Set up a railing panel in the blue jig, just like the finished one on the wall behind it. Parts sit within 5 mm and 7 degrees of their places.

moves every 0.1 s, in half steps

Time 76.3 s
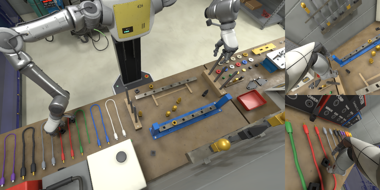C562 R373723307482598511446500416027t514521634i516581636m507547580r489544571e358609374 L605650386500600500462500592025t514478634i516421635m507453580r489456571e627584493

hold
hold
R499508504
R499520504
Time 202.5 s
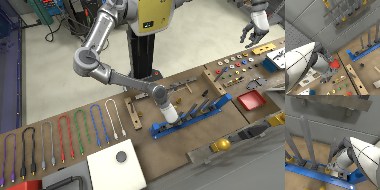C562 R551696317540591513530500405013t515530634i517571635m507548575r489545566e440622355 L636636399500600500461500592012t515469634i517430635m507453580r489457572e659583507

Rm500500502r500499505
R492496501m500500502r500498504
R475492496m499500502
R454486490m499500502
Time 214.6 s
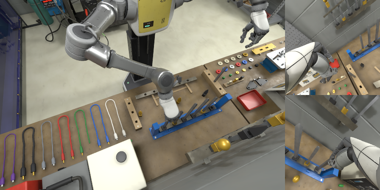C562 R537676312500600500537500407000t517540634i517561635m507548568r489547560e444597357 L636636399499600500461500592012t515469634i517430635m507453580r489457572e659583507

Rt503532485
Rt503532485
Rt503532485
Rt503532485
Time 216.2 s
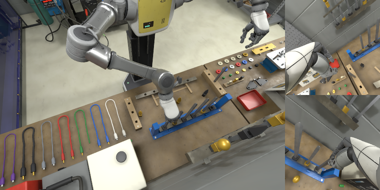C562 R537678312500600500537500407000t517540634i517561635m507548568r489547560e444598356 L636636399500600500461500592012t515469634i517430635m507453580r489457572e659583507

Rt503533485
R496500503t503533485
Rt503533484
Rt503533484
Rt503533484
Rt503533484
Rt503532485
Rt503532485
Rt503532485
Rt503533485
R496496501t503533485
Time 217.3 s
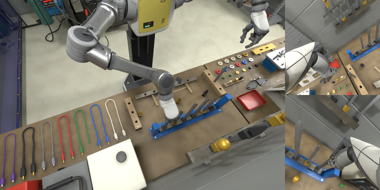C562 R537679312500600500537500407000t517540634i517561635m507548568r489547560e444598356 L636636399499600500461500592012t515469634i517430635m507453580r489457572e659583507

Rt503533485
Rt503533484
R494498501t503533484
R492498499t503533484
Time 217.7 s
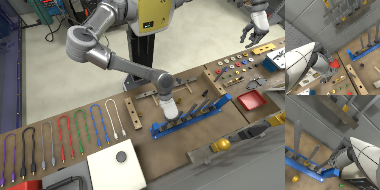C562 R536679312500600500537500407000t517540634i517561635m507548568r489547560e444598356 L636636399499600500461500592012t515469634i517430635m507453580r489457572e659583507

R490496500t503533484
R490496500t503533484
R492502499t503532485
R496506501t503532485
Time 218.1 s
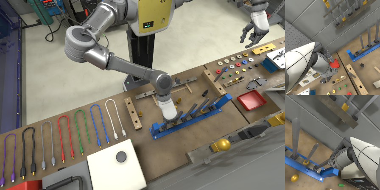C562 R535679311500600500537500407000t517540634i517561635m507548568r489547560e443599357 L636636399500600500461500592012t515469634i517430635m507453580r489457572e659583507

R498508502t503533485
R498508502t503533484
R498508502t503533484
R498508502t503532484
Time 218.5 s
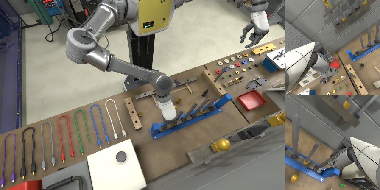C562 R535682311500600500537500407000t517540634i517561635m507548568r489547560e443600356 L636636399499600500461500592012t515469634i517430635m507453580r489457572e659583507

R498508502t503532485
R496508503t503532485
R496508503t503532485
R498508502t503532485
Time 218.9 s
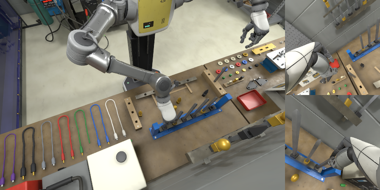C562 R535684311500600500537500407000t517540634i517561635m507548568r489547560e443602356 L636636399500600500461500592012t515469634i517430635m507453580r489457572e659583507

R498510502t503532485
Rt503532485
Rt503532485
Rt503532485
Rt503532485
R498498500t503532485
Rt503532485
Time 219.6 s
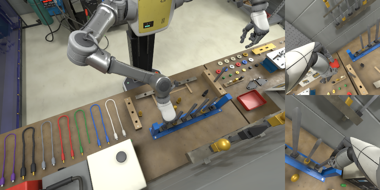C562 R535685311500600500537500407000t517540634i517561635m507548568r489547560e443603356 L636636399499600500461500592012t515469634i517430635m507453580r489457572e659583507

Rt503532485
Rt503532485
R498496502t503532485
Rt503532485
Rt503532485
Rt503532485
Rt503532485
R496498503t501519493i503482493 L500504500t499503500i499497500
Rt500502500i500498500 L503520495
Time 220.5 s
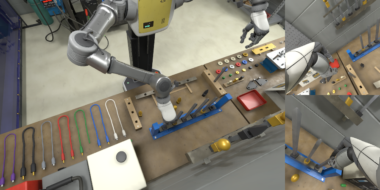C562 R535685311500600500537500407000t517540634i517561635m507548568r489547560e443603356 L636636399500600500461500592012t515469634i517430635m507453580r489457572e659584507

R498498500t500499500i500501500 L507540491500502500500i500497500
L510560488500504500500
R498492500t500500499i500500499 L508574488500504500500i500499500
R496472503t500500499i500500499 L501584496500504500500
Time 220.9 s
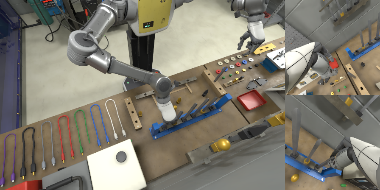C562 R535684311500600500537500407002t516537634i517564636m507548568r489547560e443603356 L639649396499600501463499593017t515472634i517427635m507453580r489457572e661587504

R496448503t499496499i499504499 L494584503498504500500
R495424505t499492500i499508500m500499505r500498505 L490576510
R482414511t499493500e483446517 L486564513498502500500
R463412521t500497501i500503501m500499508r500499506 L486554511
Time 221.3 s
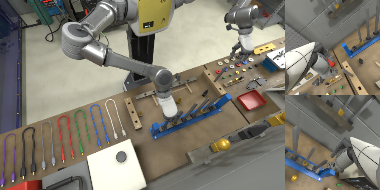C562 R534672312500600500537500407010t516532634i517569635m507548570r489545563e440594359 L638664397499600500465499594017t515472634i517427635m507453580r489457572e663592502

R444418528500500500500m500500505r500499506 L487542508e505512485
R425430535m499501504 L491528508e502506486
R415440539m499500502r500499504 L493516505
R410446542m500500502 L494508503
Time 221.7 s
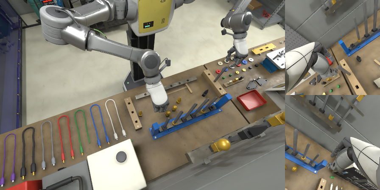C562 R522656318501600499537499407012t515531635i517571636m507548577r489544570e424585367 L636673398499600500466500594017t515472634i517427635m507453580r489457572e663594500

R408450542m500500502
R408454542m500500502
R412456542502498502500m500500502
R415458539
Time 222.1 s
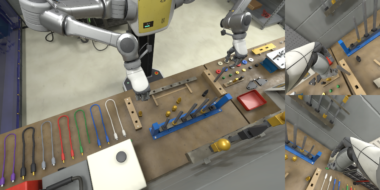C562 R502645327501600499537499407012t515531635i517571636m507547579r489544571e405582381 L636674398499600500466500594017t515472634i517427635m507453580r489457572e663594500

R423460536
R436468531
R451474525
R465480518
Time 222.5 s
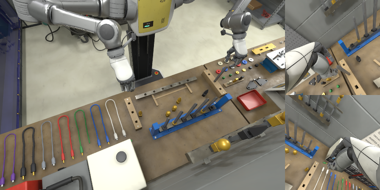C562 R487638334501600499538499407012t515531635i517571636m507547580r489544571e393583394 L635674398499600500466500594017t515472634i517427635m507453580r489457572e663594500

R478488512
hold
hold
R498498502
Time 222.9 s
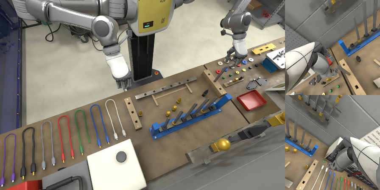C562 R484636336500600500538500407012t515531635i517571636m507547580r489544571e391583396 L636674398499600500466500594017t515472634i517427635m507453580r489457572e663594500

hold
hold
L498510502500496498500
L496524503500494498500
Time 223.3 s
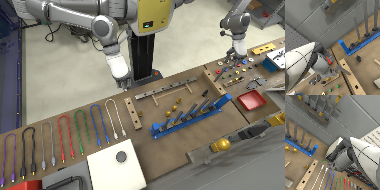C562 R483636337500600500538500407012t515531635i517571636m507547580r489544571e391583396 L635675398500600500464500593017t515472634i517427635m507453580r489457572e664595499

L496534503500496500500
L500536502t500499500i500501500
L500530502500498500500t501496500i500504500
L498524502
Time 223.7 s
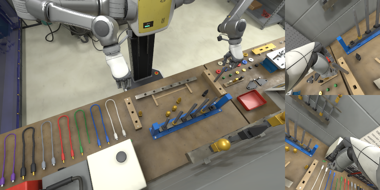C562 R484636336500600500538500407012t515531635i517571636m507547580r489544571e391583396 L635682398500600500462500593015t515471634i517428635m507453580r489457572e665598496

L498518502t501496500i500504500
L498512502t501497500i500504500
L498506502i500504500
Lt500497500i500504500
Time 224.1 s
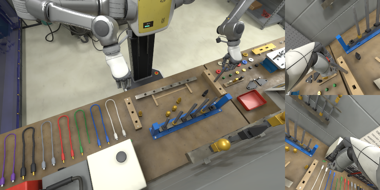C562 R483636336500600500538500407012t515531635i517571636m507547580r489544571e391583396 L635685398500600500462500593008t516466634i517433635m507453580r489457572e665600495

Li500505500
Lt500497500i500505500
L500500500t500497500i500505500
Lt501497500i501505500
